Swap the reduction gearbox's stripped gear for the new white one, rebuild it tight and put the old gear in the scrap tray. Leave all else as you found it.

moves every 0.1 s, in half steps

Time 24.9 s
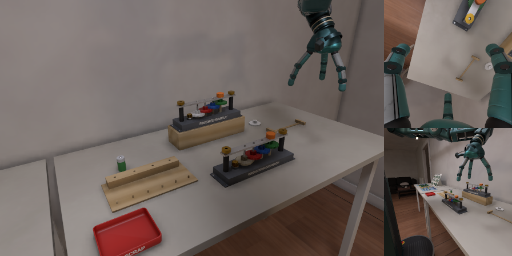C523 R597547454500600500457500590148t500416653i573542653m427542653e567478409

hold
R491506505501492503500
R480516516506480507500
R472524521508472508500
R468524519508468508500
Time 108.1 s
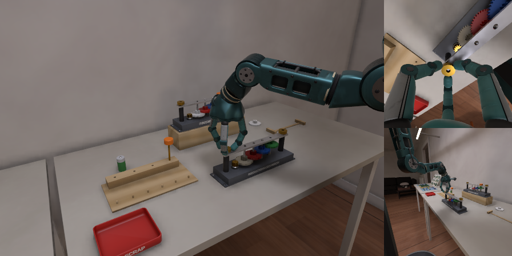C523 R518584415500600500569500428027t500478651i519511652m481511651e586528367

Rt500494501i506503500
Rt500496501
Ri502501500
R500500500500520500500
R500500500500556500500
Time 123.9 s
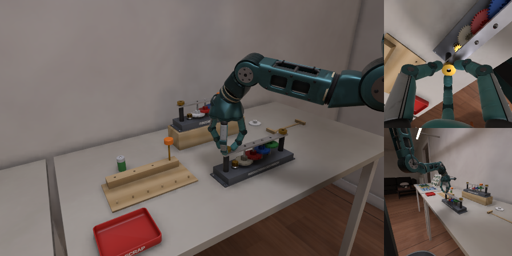C523 R518584415500600500569500428025t500479651i519511653m483510653e586528367

R500500500t500497500i502501500m499501499
Rt500499500i502501500
R503500499500520500500t500501500
R503500499500556500500
R500500500500582500500
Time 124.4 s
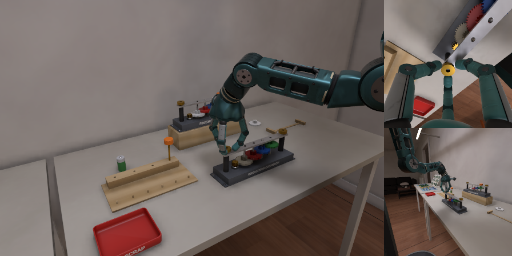C523 R519584415500600500554500416029t500478651i521512652m482511652e585527367

R498500499500590500500t500499501m497502500
R498500499500590500500t500498501i501501500
R498500499500590500500t500498501
R497500501501590498500t500498501m498501501
R497500501501590498500
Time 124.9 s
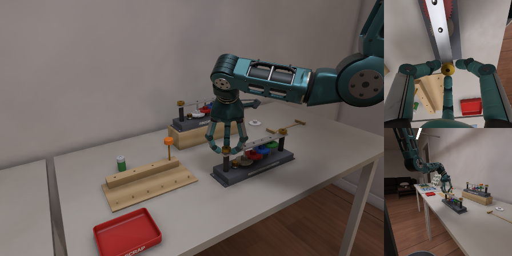C523 R518584415500600500474500404033t500476652i522513652m479512652e574526371

R500500500500590500500
R500500500500590500500t500499500
R499498502498570499500
R499498502498534499500
hold
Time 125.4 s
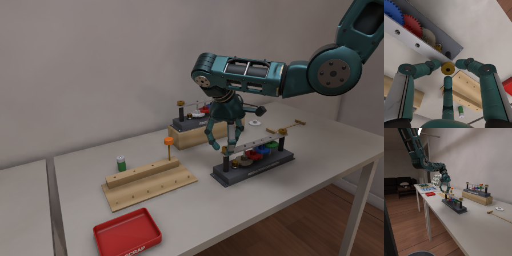C523 R518584415500600500420500440035t500474652i522513652m478513653e564522376

hold
Rt500505500i496498500m505497499
hold
Rm505497500
Rt500499500i496498500m504498500
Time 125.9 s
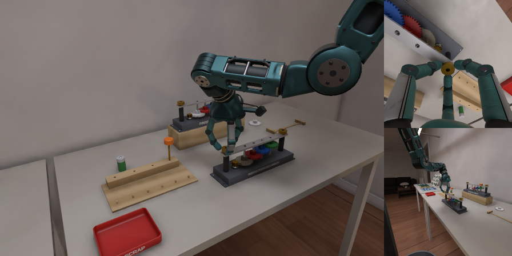C523 R518584415500600500420500440026t500478653i519511652m482510652e564522377

Rt500499500i496498500m504498500
Ri501500500m504498500
R500500500500488500500t500507497i493496496m507496496
R500500500500466500500t500518492i479488487m521488487
R501500498500450500500t500519491i476486486m523487485
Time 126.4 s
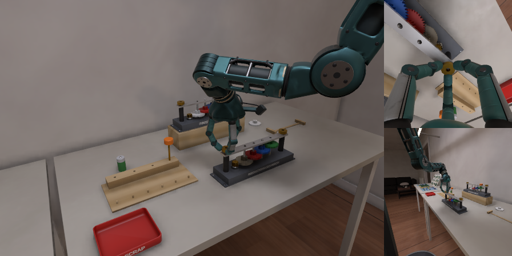C523 R518584415500600500431500427021t500480651i517510652m486508652e565523376

R501500498500444500500t500519490i475486484m524486483
R501498498500444500500t500521489i472484481m527485481
R501498498500442500500t500524487i468482477m530483477
R503498499502442501500t500526484i466480473m533481473
R503498499502444501500t500527483i464480471m534481471
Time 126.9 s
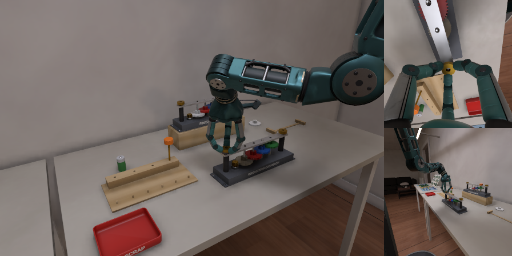C523 R518584415500600500478500403020t500481651i517510651m486508651e573525372

R503498499500444500500t500527484
R503498499500444500500m534481472
R503498499499444502500
R502498501499444502500
R502498501500444500500
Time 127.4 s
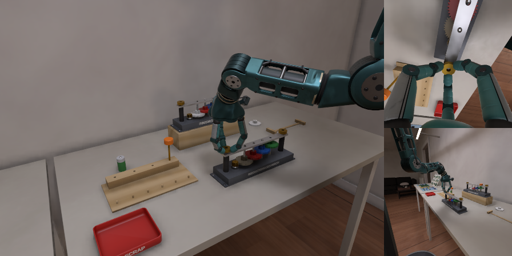C523 R518584415501600500529499404019t500482651i517510651m486508651e581527369

R502498501502442501500
R502498501499442502500i463480471m534482472
R501498503499444502500i463480471m534482472
R501498503499456502500i463480471m534482472
Ri463480471m534482472
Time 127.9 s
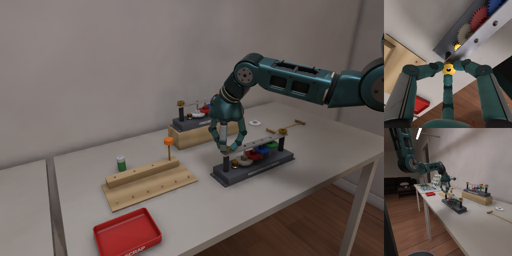C523 R518584415500600500569499427019t500482651i517510651m486508651e586528367

Ri463480471m534482472
R501498503502500501500i463480471m534482472
Ri463480471m534483472
Ri463480471m534483472
Rt500514493i479489488m519490488
Rt500501500i499500500m501500500
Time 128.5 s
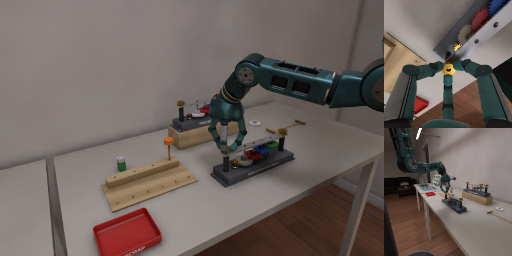C523 R518584415500600500569500428020t500481651i518510652m486508651e586528367

Rt500499500i501500500m499500500
Rt500499500i501501500m499500500
Rt500499499i501501499m499500499
Rt500498499i502501499m499500499
Rt500497500i502501500
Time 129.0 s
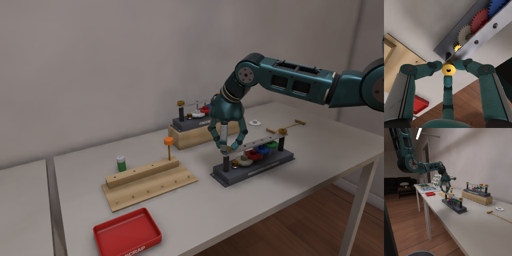C523 R518584415500600500569500428027t500478651i520512651m483510652e586528367

Rt500498500i501500500m500500499
R500500500498520499500t500501500
R500500500498556499500
R500500500500580500500t500501500
R498500499502588501500
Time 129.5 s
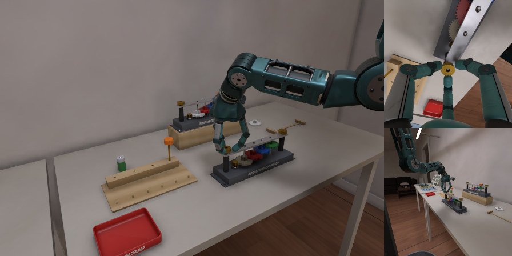C523 R519584415500600500533500405027t500478651i521512651m482510651e584527368

R498500499500590500500
R499500502501592498500
R499500502501590498500
R498500499500590500500
R498500499500590500500m500500501
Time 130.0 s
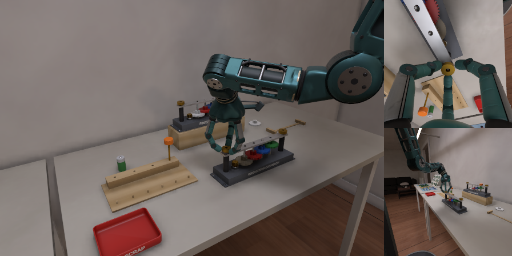C523 R518584415500600500450500413028t500478651i521512651m482510651e571525372

R500500500498590499500
R500498500498570499500
R500498500501534498500
hold
hold
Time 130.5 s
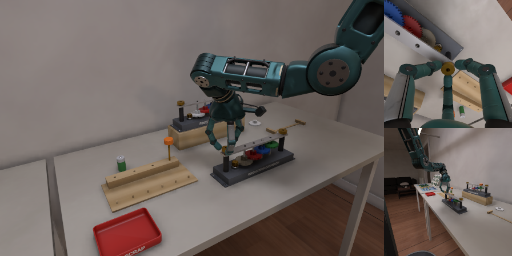C523 R518584415500600501420501440028t500478651i521512651m482510652e564522376

Rt500497501i498499501m503498500
hold
Ri497498501m503498500
Ri496498500m499501500
Ri496497500
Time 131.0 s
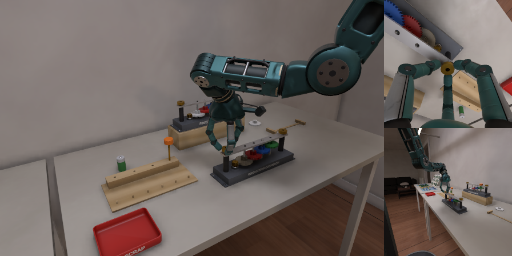C523 R518584415500600500420501440027t500475652i518510653m483510652e564522376

Rt500504499i493496497m507496497
Rt500516493i479488487m522487487
Rt500526486i468481475m534481475
Rt500521489i472484479m529483479
Rt500518491i474485482m527485481
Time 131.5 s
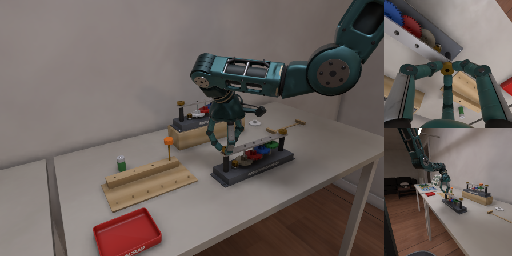C523 R518584415500600500420501440021t500479650i516509651m485509651e564522376

R499498502500488500500m527484481
R499498502500466500500t500519491i473485481m528484480
R500498500500448500500t500519490i472484480m529484479
R499498502500444500500t500520490m529483479
R499498502500444500500i471484479m530483478
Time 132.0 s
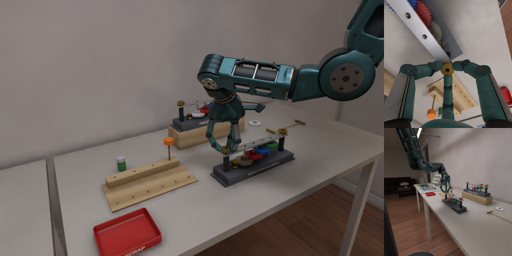C523 R518584415501600500448500414021t500479650i516509651m485508651e568524374

R499498502499444502500t500521489i470483478m531483477
R499498502499444502500t500522488i468482476m532482475
R499498502500444500500t500524487i467481474m534481473
R499498502502444501500t500525486i465481472m535480471
R499498502501444503500
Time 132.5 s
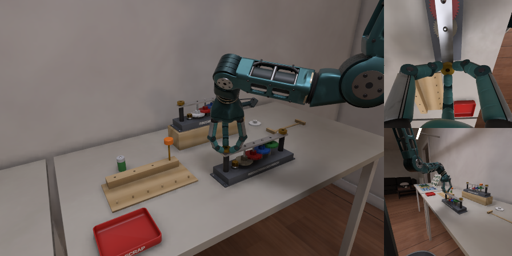C523 R518584415501600500494500400020t500480650i516509651m486508651e577526370

R499498502499444502500
R499498502500444500500
R499498502500444500500
R499498502500444500500i465481472m536481470
R499498502499444502500
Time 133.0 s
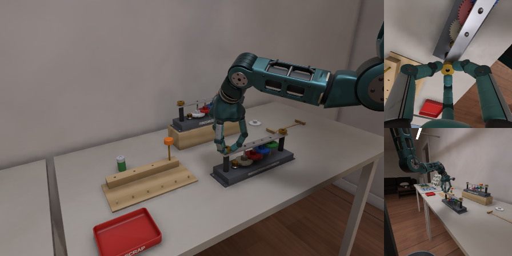C523 R519584415501600500549499413020t500480650i516509651m485508651e584527368

R499498502499444502500
R497498503501456503500i465481472m536481470
Ri465481472m536481470
R497498503500496500500i465481472m536481470
Ri465481472m536481470
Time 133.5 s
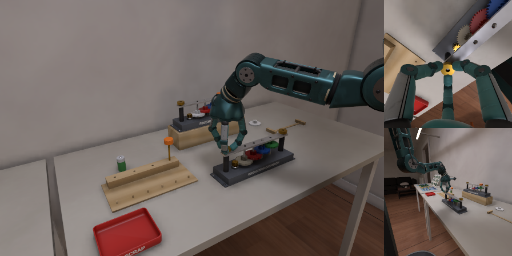C523 R519584415500600501569500428020t500480650i516509651m485508651e586528367

Ri465481472m536481470
Rt500513494i480489489m521489488
Rt500499500i499500500m501500500
Ri501500500m499500500
Rt500499500m499500500
Rt500498500i501500499m500500499
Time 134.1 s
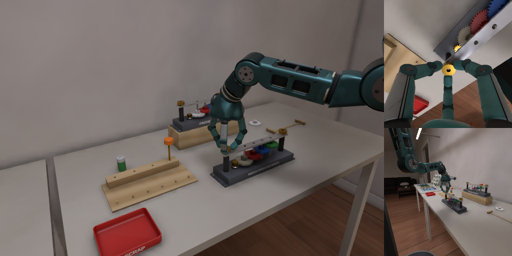C523 R518583415500600501569500428025t500479650i518511652m482510653e586528367

Rm500500499
Rt500500499
Rt500502500
R501502498500520500500t500502500
R501502498498556499500m501499499
R501502498498582499500
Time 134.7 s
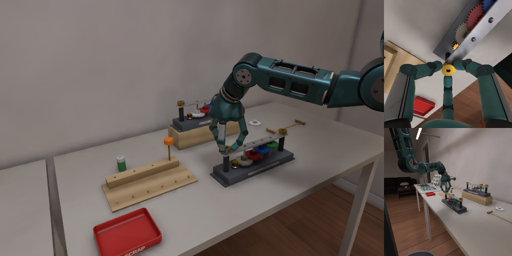C523 R518584415500600500554500416026t500479650i519511652m482510652e585527368

R498502499500590500500
R497500501502590501500
R499500502501590498500
R500500500501590498500
R500500500500590500500
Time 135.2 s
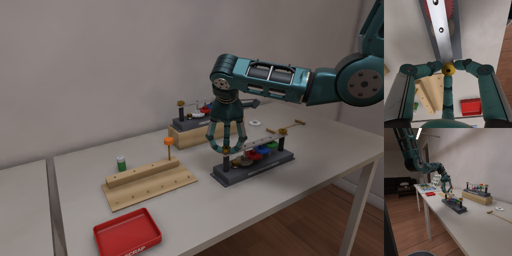C523 R518584415500600500482500402026t500479651i519511652m483510651e574525371

R500500500500590500500
R500500500498590499500m500500501
R500500500499570497500
R500500500499534497500
hold
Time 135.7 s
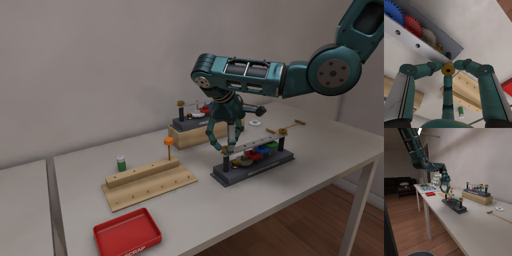C523 R518584415501600500420501440026t500478651i519511652m482510652e564522376

hold
Rt500496502i501501501m504498501
Rm504498500
R500500500500488500500m505497500
R501500498500466500500t500510496i486492493m514492492
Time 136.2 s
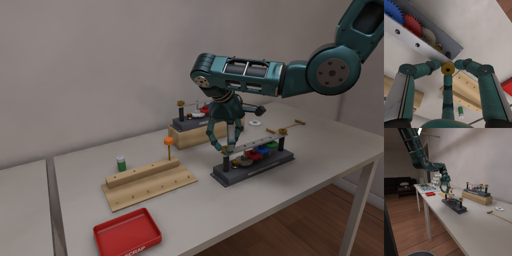C523 R518584415501600500422500437028t500475653i520512653m485509653e564522376

R501500498500448500500t500523489i472484483m526485481
R503500499500444500500t500529483i464479472m535480469
R503498499500442500500
R503498499500442500500t500525485m533481471
R503498499500444500500t500524486i465480472
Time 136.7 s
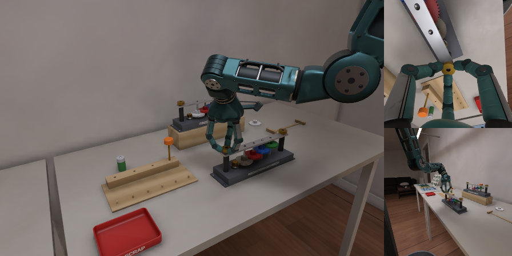C523 R518584415501600500462500407019t500481650i518510651m487507651e571525372

R504498500500444500500
R504498500501442503500m533482472
R504496500501442503500
R504496502500444500500
R504498502500444500500
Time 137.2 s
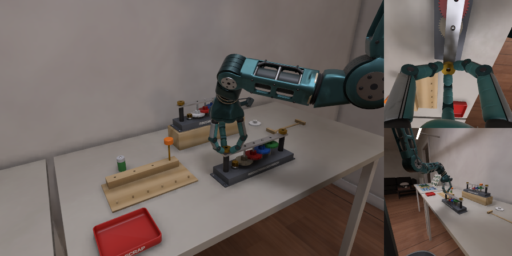C523 R518584415501600499514499401019t500481650i518510651m487507651e580527369

R504498502502442501500
R503496503502442501500
R503496503501444503500i464480471m533482472
R503496503499444502500i464481471m533482472
R502496505502456501500i464481471m533483472
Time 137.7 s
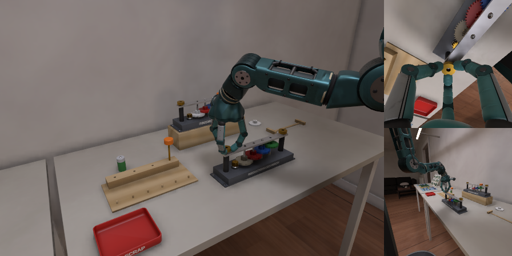C523 R518584414501600499562499421019t500481650i518510651m487507651e585528367

R502496505502476501500i464481471m533483472
Ri464481471m534483472
Ri464481471m534483472
Ri464481471m534483472
Rt500512494i479489488m519491488
Rt500499500i499500500m501500500
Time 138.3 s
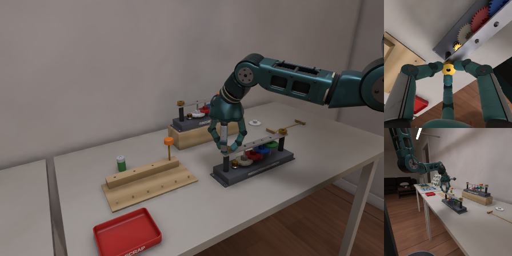C523 R518584414500600500569500428020t500481650i518510651m487508651e586528367

Ri501500500m499500500
R500498504t500499500i501501500m499500500
Rt500499500i501501500m500500499
Rt500498500m500500499
hold
Rt500501500m502499499
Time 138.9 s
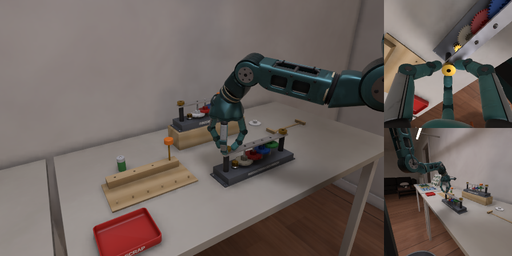C523 R518584415500600500569500428027t500478650i520512652m483510652e586528367

R500500500500520500500
R500500500500556500500t500502500
R500500500500582500500m503499498
R500500500500590500500
R499500502500590500500t500501499
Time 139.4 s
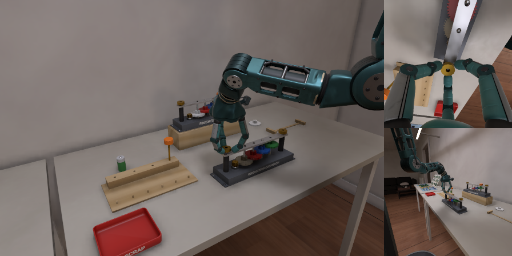C523 R518584415500600500516500401026t500479651i520512652m483510651e582527369

R499500502500592500500
R500500500501590498500t500502499m503498499
R500500500501590498500
R500500500500590500500
R500500500498590499500
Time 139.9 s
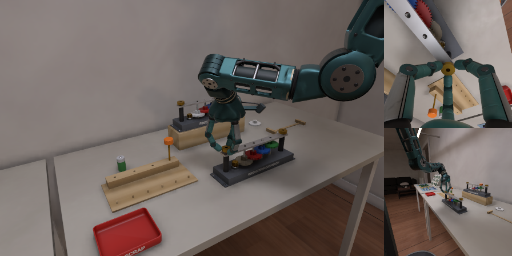C523 R518584415499600501436500423025t500479650i520512652m484509651e569524374

R501500498498570499500t500502499
R501498498499534497500
hold
Rt500503499
Rt500495502i497498500m498501501
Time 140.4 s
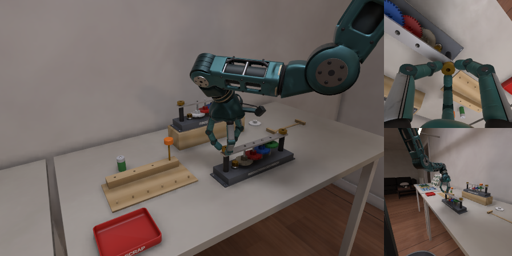C523 R518584415501600500420501440025t500479650i520512652m484509651e563522377

Rm497501501
R501500498499486502500
R500500500499464502500t500498501i496498501
R500500500500448500500i496498500
R500500500502444501500t500504499i494497497m505497498
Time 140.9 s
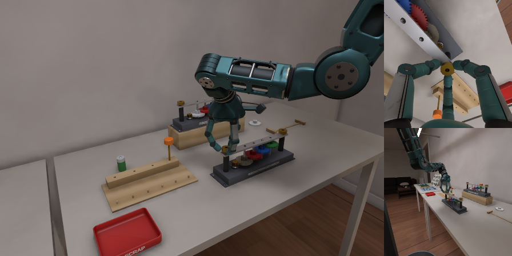C523 R518584415501600500440500420027t500474652i517510653m482510652e567523375

R499500502502444501500t500517493i480489487m520488489
R501500503500444500500t500527486i469482475m531482477
R500498504500444500500t500527484i466480471m532481473
R500498504501444503500m531482474
R500496504501444503500i467481473m531482476
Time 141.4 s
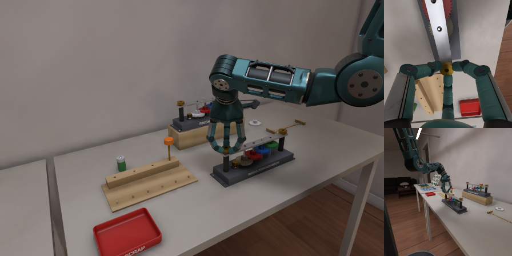C523 R518584414501600500488500401019t500479651i514508651m487508650e575526371

R499496506501444503500
R499496506502444501500
R498496506502444501500
R498498506499444502500
R498496506499444502500
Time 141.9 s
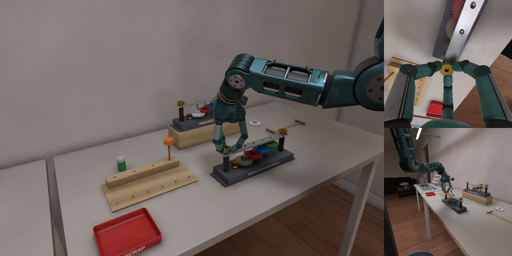C523 R519584414501600500534499406019t500479650i514508651m487508650e583527368

R498496506501444503500
R495496507501442503500
R495496507499456502500
R493496506499480502500
R493496506501494503500
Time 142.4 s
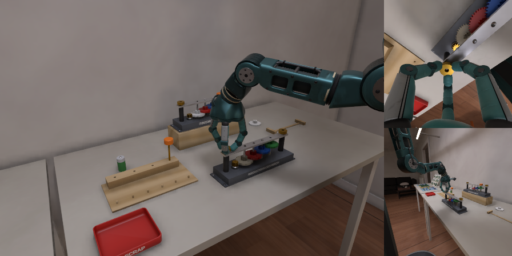C523 R519584414501600500569499428019t500479650i514508651m486508650e586528367

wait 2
Rt500514494i482489489m517490490
Rt500501500i499500500m501500500
Rt500499500i501500500m499500500
Rt500498500i501500500m499500500
Ri500500499m500500499
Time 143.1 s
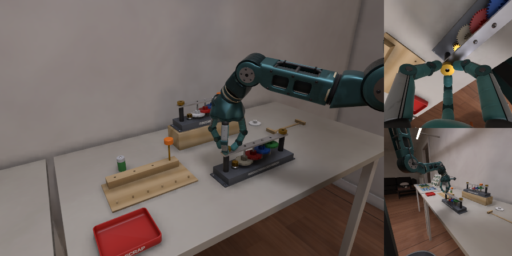C523 R519584415500600500570500428024t500477651i517510652m484509651e586528367

hold
Rt500501500
Rt500502500
R497500501500522500500i498499499
R497500501498558499500m502499499
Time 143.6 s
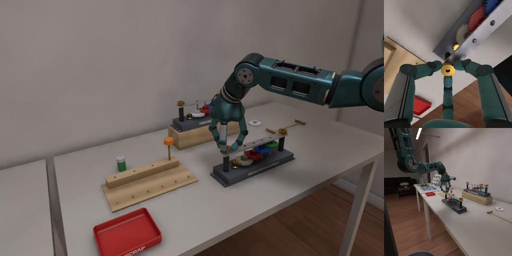C523 R519584415501600500561500421025t500478651i518510652m483510651e586528367

R497500501500582500500i497498498m503498498
R497500501500590500500t500501499
R497500501500590500500
R497500501500592500500
R500498500500592500500
